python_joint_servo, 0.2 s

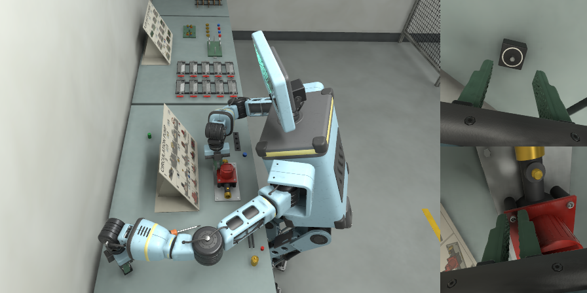R joints 90 12 -72 109 -101 105 160, 365 12 66, -13 5 -99, -92 -38 10, 12. L joints 104 60 -79 57 85 -89 52, 550 573 64, -1 0 -100, -82 57 0, 50. Torso joints 428. Base. Camera 88 1047 1260, 18 -69 -70, -95 -30 4
right.servo_j([1.572, 0.211, -1.260, 1.897, -1.770, 1.836, 2.785])
right.gripper.move(0.012)
left.servo_j([1.811, 1.049, -1.381, 1.001, 1.477, -1.552, 0.906])
left.gripper.move(0.050)
torso.move(0.428)
base.move(0.000, 0.000, 0.000)

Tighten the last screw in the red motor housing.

right.servo_j([1.654, 0.244, -1.338, 1.882, -1.684, 1.734, 2.474])
right.gripper.move(0.022)
left.servo_j([1.806, 1.047, -1.383, 0.998, 1.477, -1.549, 0.905])
torso.move(0.430)
